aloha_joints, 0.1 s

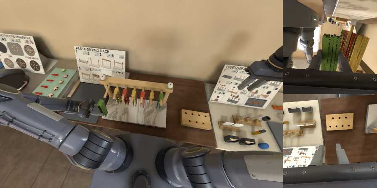R joints 64 7 57 81 -25 92 -9, 386 -398 372, 0 0 -100, 0 100 0, 30. L joints 71 40 17 109 24 91 -151, 265 281 158, 0 -100 -5, 100 1 -7, 37. Torso joints 530. Base. Camera 42 12 732, 55 9 -83, 16 -99 0
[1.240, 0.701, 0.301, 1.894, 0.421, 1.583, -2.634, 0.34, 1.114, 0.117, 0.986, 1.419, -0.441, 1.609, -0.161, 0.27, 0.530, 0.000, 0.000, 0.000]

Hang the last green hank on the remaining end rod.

[1.219, 0.758, 0.340, 1.884, 0.462, 1.571, -2.668, 0.29, 1.114, 0.117, 0.986, 1.419, -0.441, 1.609, -0.161, 0.27, 0.530, 0.000, 0.000, 0.000]
